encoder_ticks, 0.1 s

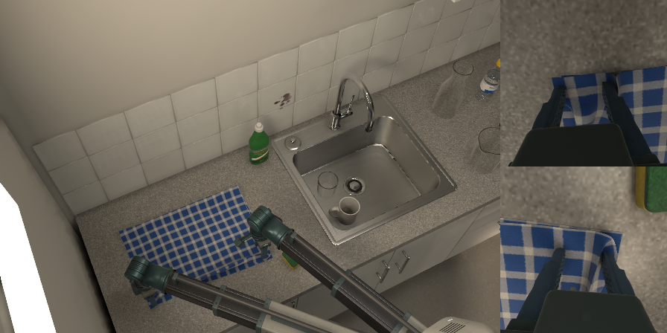R joints -67 175 183 0 -90 114, 349 528 926, 0 -1 -100, -73 -68 0, 40. L joints 88 113 133 0 -90 47, 74 818 926, 0 0 -100, 71 70 0, 40. Torso joints 676. Camera -387 295 2710, 50 18 -85, 33 -95 -1
1287,175,183,2044,1023,3342,40,3048,113,133,2047,1024,2578,40,676

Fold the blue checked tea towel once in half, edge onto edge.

1287,175,183,2044,1023,3343,40,3047,113,133,2047,1024,2579,40,683
